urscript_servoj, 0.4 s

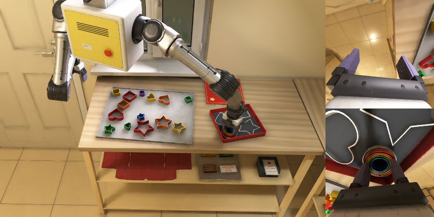R joints -38 68 -12 83 71 -38 14, 164 -620 42, 0 0 -100, -30 -95 0, 53. L joints -42 -9 25 138 10 -96 -24, 111 324 148, 0 0 -100, 0 -100 0, 94. Torso joints 654. Base. Camera -1067 -747 1319, 66 29 -69, 40 -92 0
servoj([-0.6666, 1.1844, -0.2085, 1.4477, 1.2386, -0.6644, 0.2440]) # right
rq_move(111) # right
servoj([-0.7290, -0.1586, 0.4362, 2.4093, 0.1767, -1.6818, -0.4103]) # left
rq_move(0) # left
set_torso([0.654])
set_base([0.000, 0.000, 0.0000])

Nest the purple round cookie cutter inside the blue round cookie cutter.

servoj([-0.8078, 1.2794, -0.1356, 1.5641, 1.2362, -0.6296, 0.3539]) # right
set_base([0.000, 0.000, -0.0002])
